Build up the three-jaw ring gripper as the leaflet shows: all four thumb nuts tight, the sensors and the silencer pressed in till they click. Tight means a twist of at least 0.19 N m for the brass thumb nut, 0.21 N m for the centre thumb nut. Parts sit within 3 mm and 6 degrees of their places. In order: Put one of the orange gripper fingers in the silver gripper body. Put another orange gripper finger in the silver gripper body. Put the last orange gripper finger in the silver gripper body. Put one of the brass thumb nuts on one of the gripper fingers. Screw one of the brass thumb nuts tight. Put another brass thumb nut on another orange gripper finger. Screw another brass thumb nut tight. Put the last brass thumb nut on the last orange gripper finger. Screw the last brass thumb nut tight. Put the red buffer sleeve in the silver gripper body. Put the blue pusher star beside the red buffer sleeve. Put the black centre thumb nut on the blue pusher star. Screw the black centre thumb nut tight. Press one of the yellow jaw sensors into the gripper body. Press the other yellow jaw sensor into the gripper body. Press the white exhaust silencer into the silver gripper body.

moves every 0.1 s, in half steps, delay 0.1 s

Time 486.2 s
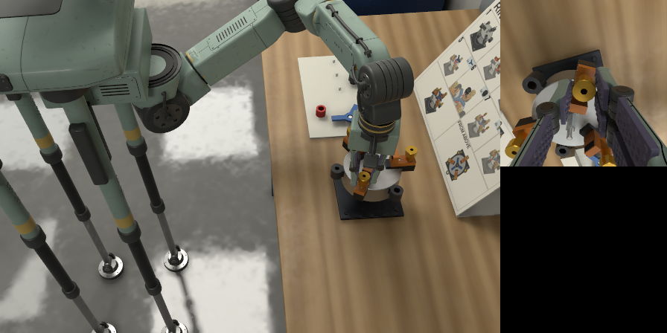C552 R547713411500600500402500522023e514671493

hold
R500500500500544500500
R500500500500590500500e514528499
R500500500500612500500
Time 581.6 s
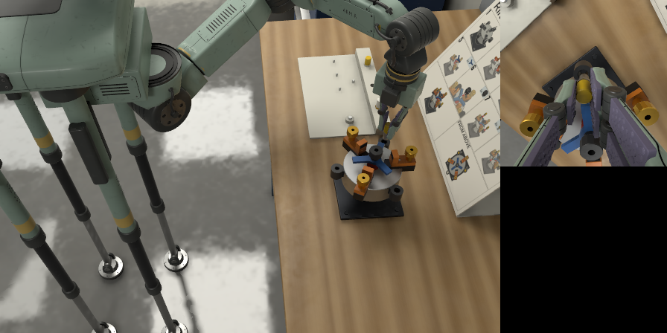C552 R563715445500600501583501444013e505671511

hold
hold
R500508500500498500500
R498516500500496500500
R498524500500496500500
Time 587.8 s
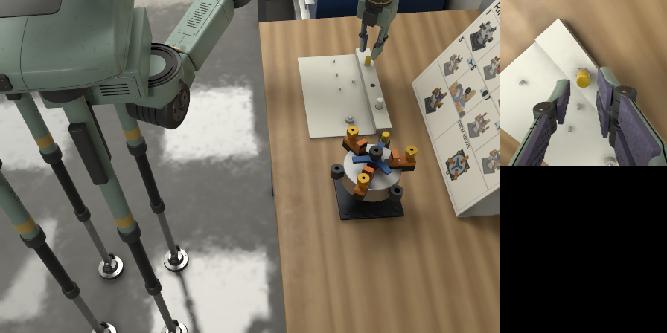C552 R567732529500600500582500443027e479689541

R500536500
R500546502
R500538502e497514506
R500522500
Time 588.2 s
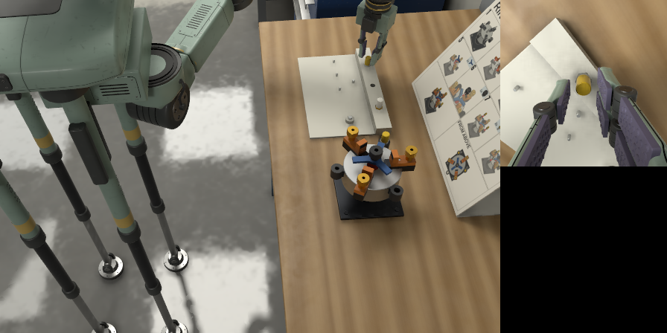C552 R567738529500600500582500443027e479692541

hold
hold
R500500500500500500480
hold
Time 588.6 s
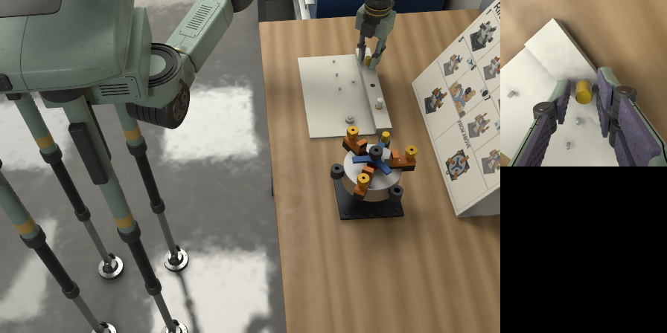C552 R567741529500600500582500443027e478693542

hold
hold
hold
hold
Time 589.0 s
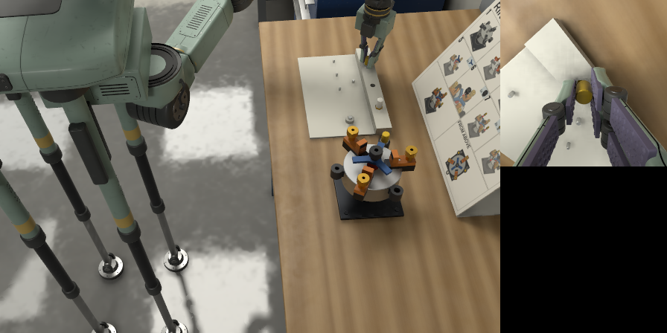C552 R567741529500600500582500443014e478693542

hold
hold
hold
hold
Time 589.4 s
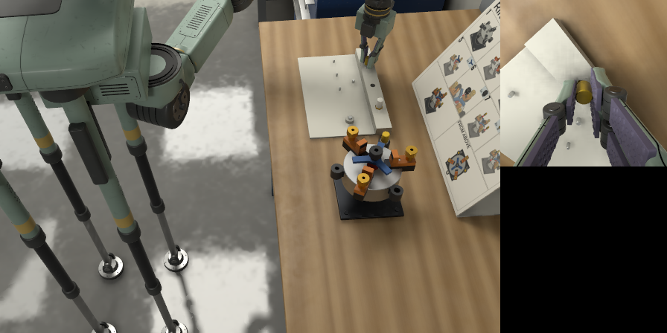C552 R567741529500600500582500443014e478693542

R500484500
R500464498
R499434494500498500500
R499418486502496500500e505458485
R500414459502492500500e512450478
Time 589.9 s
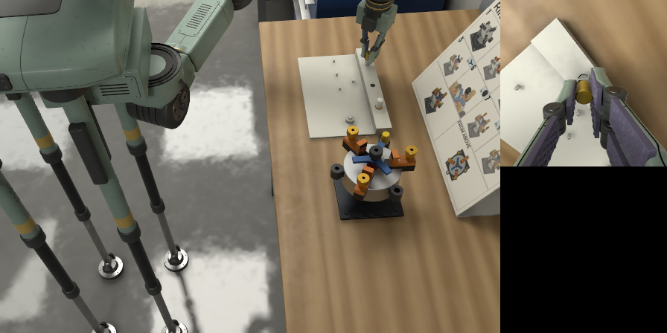C552 R567734529500600500583500444014e479690541

R497428428500488500500e515454476
R498444404500488500500e519462475
R497458396500488500500e523470474
R497462387498486502500e528470469
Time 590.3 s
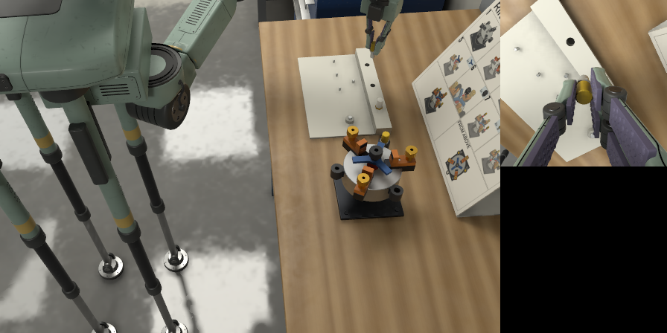C552 R567719516500600501586500450014e482680537

R496462389498486502500e529470467
R496462391500486500500e531470463
R496462389500488500500e532470459
R497462387500486500500e533470453
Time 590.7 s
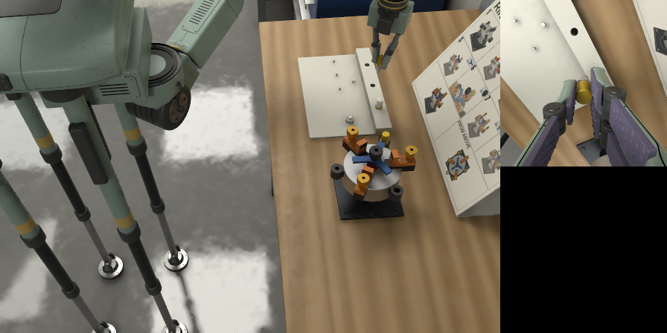C552 R566711494500600501591500458014e487674530

R496462389498486500500e534468449
R496464389498486500500e535470445
R496470389498488500500e535474444
R497476385500488500500
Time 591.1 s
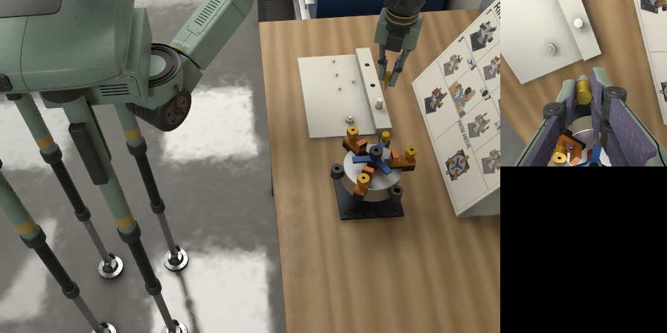C552 R566703471500600501594500467014e495668520

R497484385500488500500e550502440
R496490383498486500500
R497498385498486500500
R497500385500486500500e536490425
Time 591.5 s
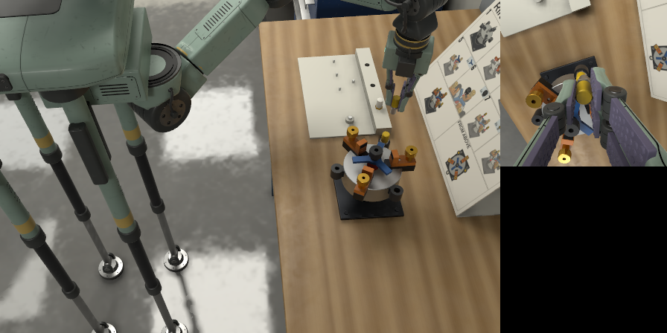C552 R566699447500600501597500476014e504666507

R498500384500488500500e531488420
R496506383500488500500e527492420
R496520393498486498500e534516429
R498548422498488498500e536540458
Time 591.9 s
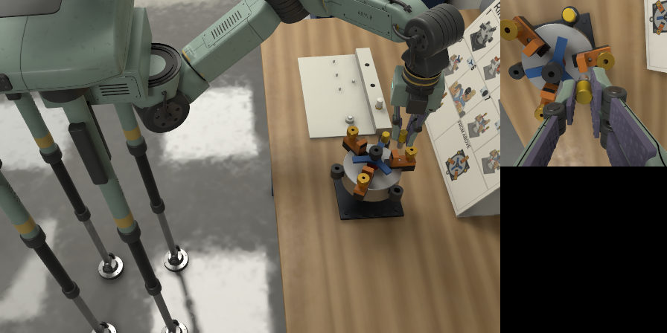C552 R565700424499600501599501485014e512665491

R500572457498490500500e528546491
R501572486
R499556496
R500528500
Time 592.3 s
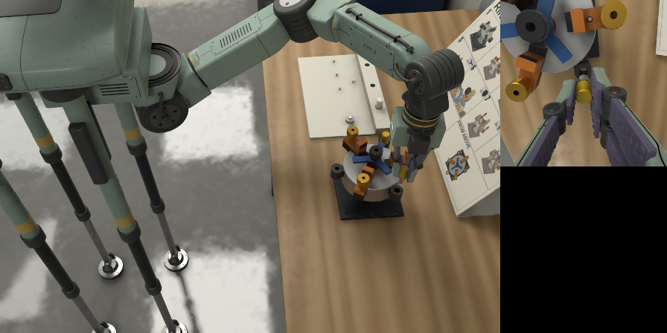C552 R565712412500600501600500492014e518672486

hold
hold
hold
R500508500500498500500
R498516500
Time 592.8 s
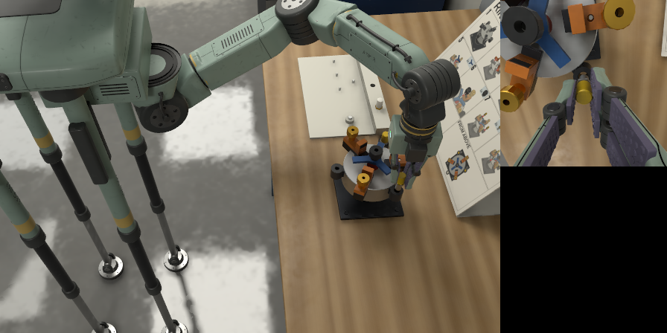C552 R565716412500600500600500492014e518674487

R498524502
R500524502
R500524500
R500518500
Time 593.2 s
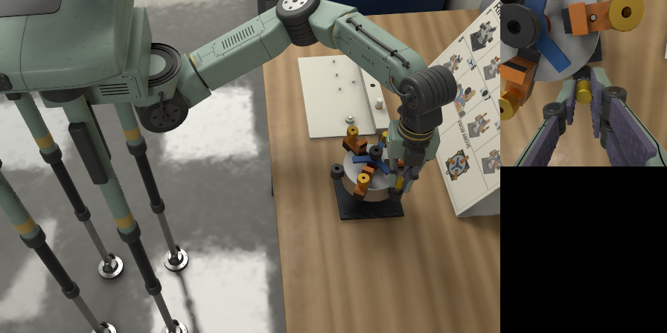C552 R565720412500600500600500493014e519676488

R500510500
hold
hold
R500508500e498496502
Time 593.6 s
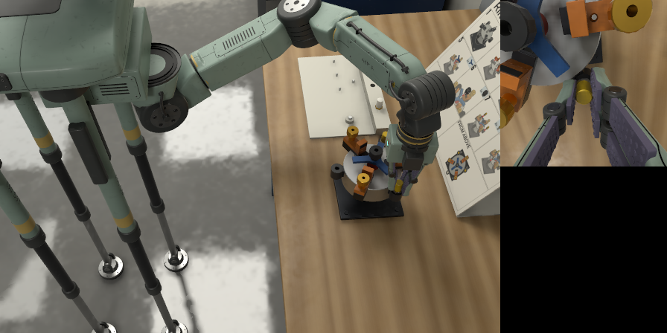C552 R565722412500600500600500493014e519677488

R500514500
R500518500
R502522500
hold
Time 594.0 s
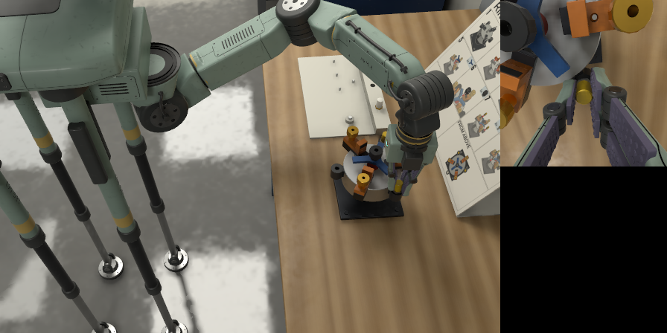C552 R565722412500600500600499493014e519677489

R500520500
R500516500
R500510500
R500506500
R500502500
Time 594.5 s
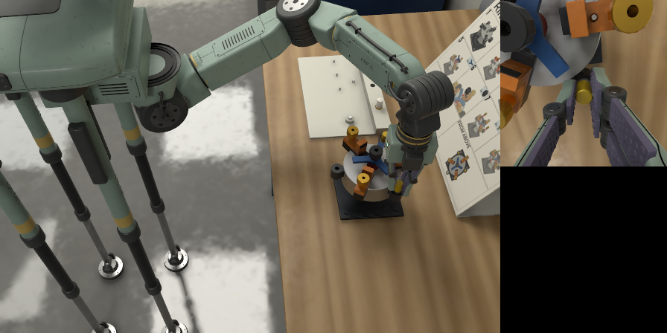C552 R565722412500600500600500493014e519677489

R500498500
R500496500
hold
hold
R500500500
R500502500
R500504500
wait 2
R500504500500500500510
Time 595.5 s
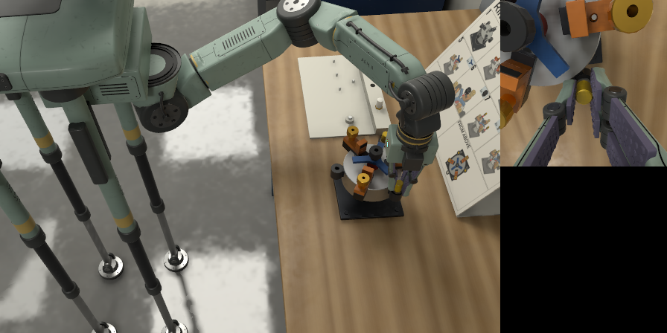C552 R565722412500600500600500493014e519677488

R500504500500500500509
hold
hold
R500490500
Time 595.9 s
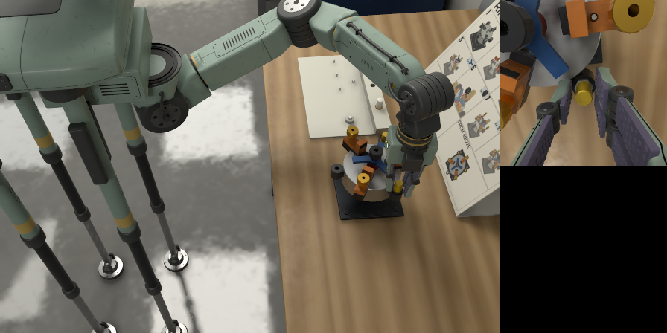C552 R565723412500600500600500493023e519677489

R500476500
R500450502500502500500e492474490
R500426508500506500500e486464489
R502424533500514500505e482468507
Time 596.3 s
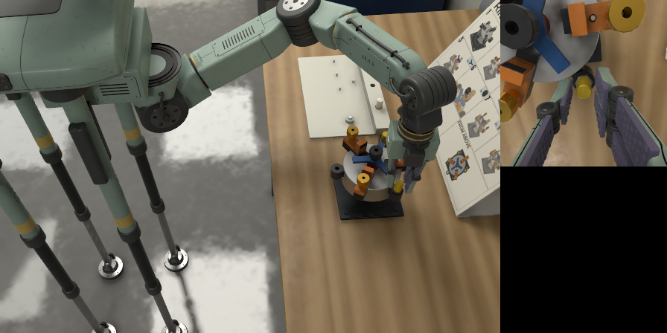C552 R565718413500600500600500493023e518675488

R505446568500524500500e480484539
R507472601502530500500e475498567
R509488616502530500500e471508578
R507498613500530500500e471516576
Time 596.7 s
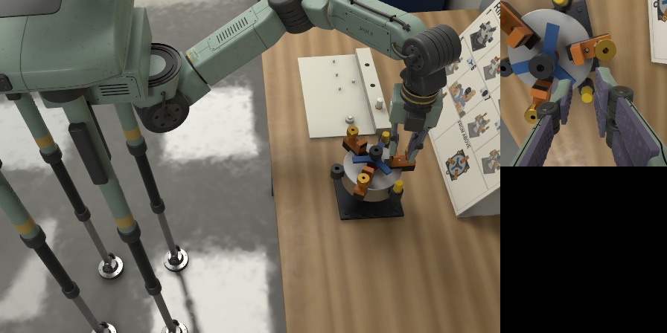C552 R566706425500600500598500478023e514671494

R509500616500532502500e467518575
R508506618500532502500e468520571
R508514611502530500500e467522565
R508526609502530500500e468530563
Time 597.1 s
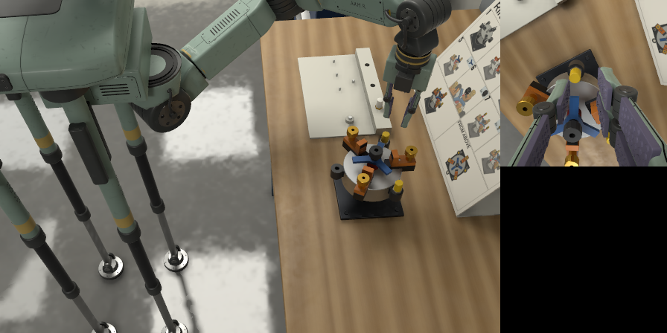C552 R567706449500600499590500457028e507674510

R508540607502530500500e466536561
R507552601500530500500e461526558
R506562597500532500500e457518553
R505566593502530500500e460524549
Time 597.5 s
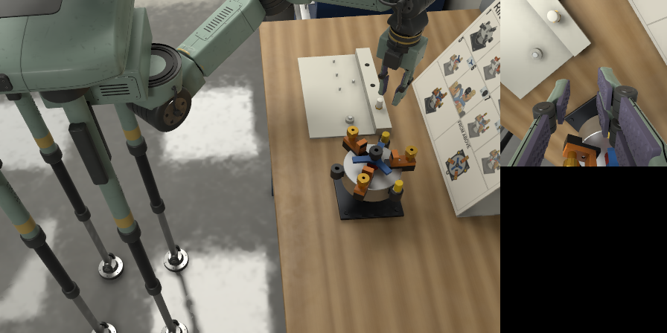C552 R568713470500600500579500439028e500681522

R506566578502526500500e470536541
R505564560500518500500e478536532
R503556537
R501536516
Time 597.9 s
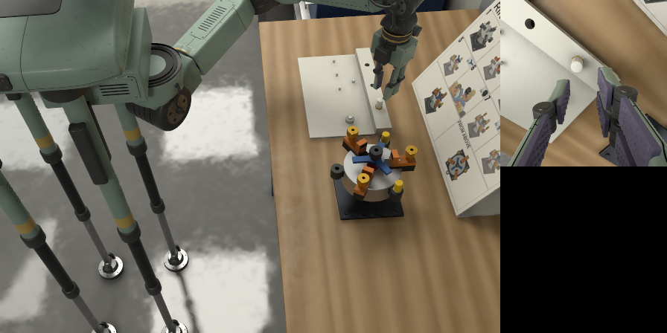C552 R569727487500600500567500425028e493687531

R499516504
R500504502
hold
hold
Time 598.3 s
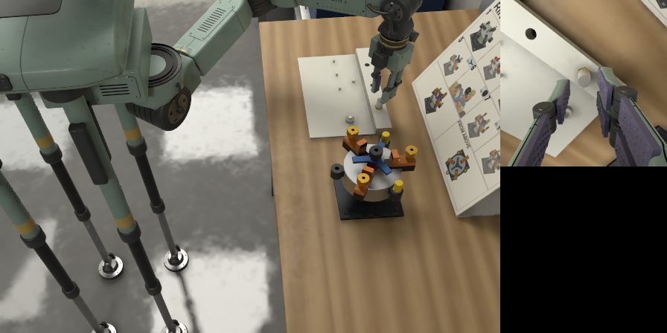C552 R569731489500600500566500425028e492690533

R502518498
R502536498
R500544500500502500500
R500536500
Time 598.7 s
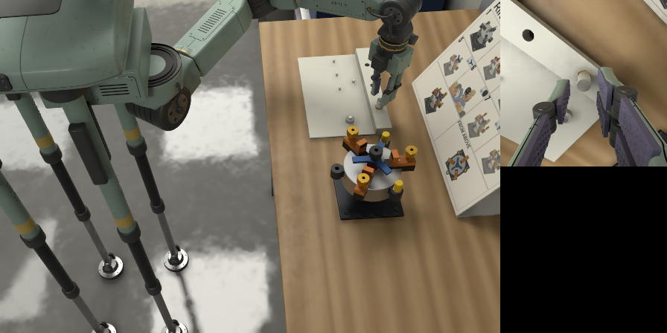C552 R569735489500600500566500425028e492692533

R500522500
R500510500
hold
R500500500500500500479
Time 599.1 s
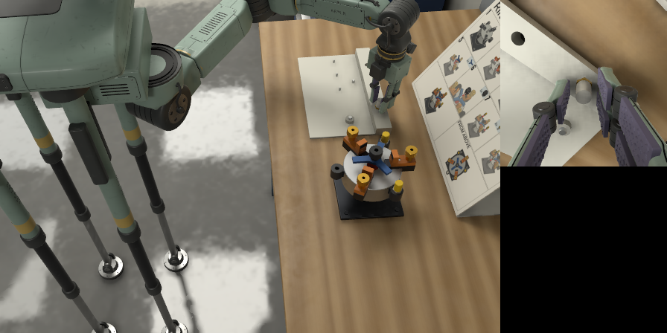C552 R569740489500600500565500424028e492695534

hold
hold
hold
hold
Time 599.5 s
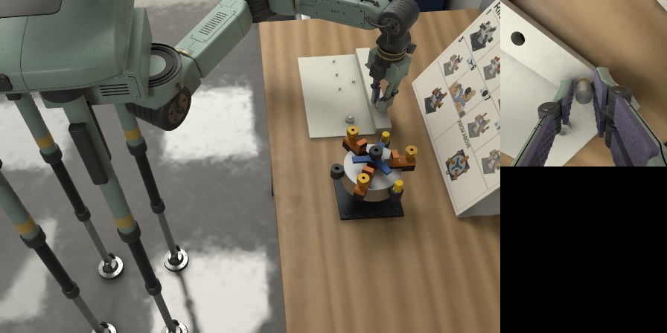C552 R569740489500600500565500424017e492695534

hold
hold
hold
hold
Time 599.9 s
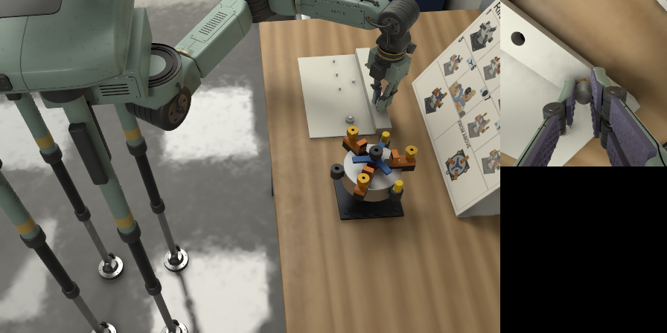C552 R569740489500600500565500424014e492695534

hold
R500484500
R500466500e499476496
R498440498500502500500e498460491
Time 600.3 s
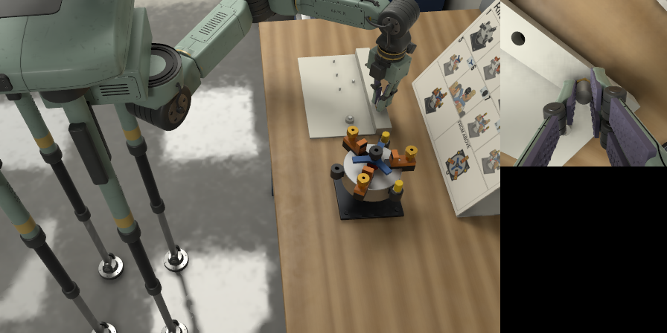C552 R569739489500600500565500424013e492694534

R493424493500504500500
R484414475500510500500
R476410455500516500500
R467418439502520500500e509456475
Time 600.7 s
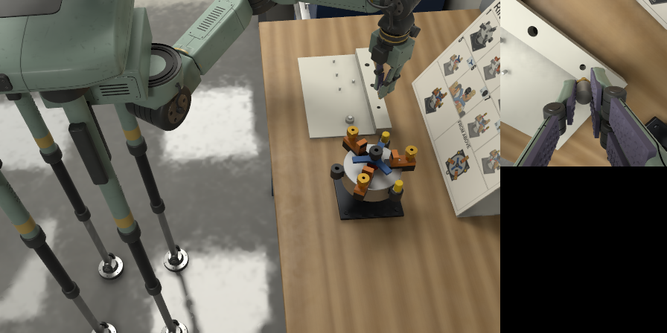C552 R568725487500600500563500422013e492687532

R460428429502520502500e509456473
R459434425500520502500e509460473
R458438421498520502500e511466472
R453446416500520500500e514470470
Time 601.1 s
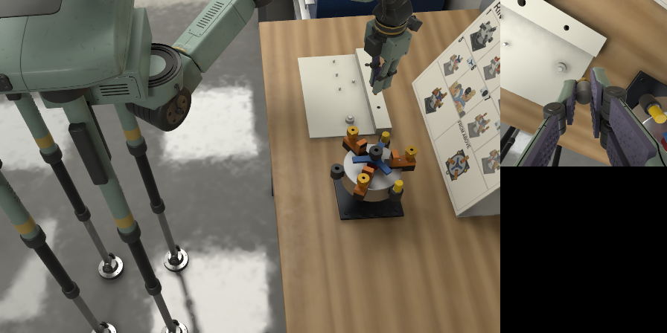C552 R561709473500600501551500414014e494678526

R451460413500518500500e516474468
R450474409500518502500e518478467
R447486404500520502500e523482464
R447494404500520502500e525486464
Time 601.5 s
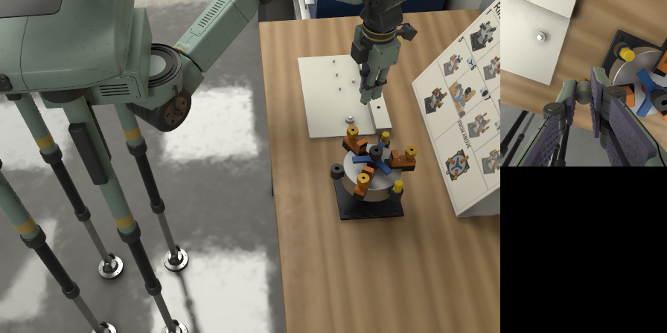C552 R551700455500600501539501408014e497672520

R445500404498520500500e526488460
R447512404498520502500e528492459
R453526414498518502500e528500460
R468550441500516502500e524516478
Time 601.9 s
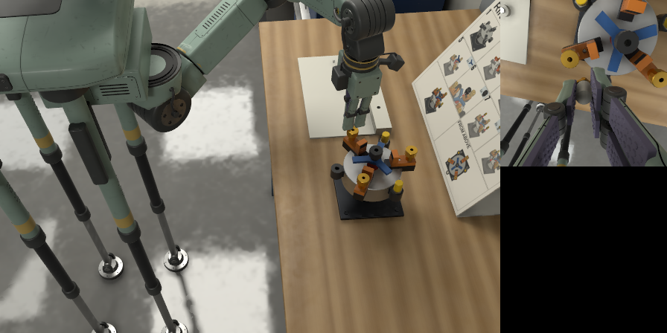C552 R540700435500600501525501403013e503669512

R483572470500514500500e519532497
R496570491498508500500e512534510
R500552498e506524511
R500526500e503514507
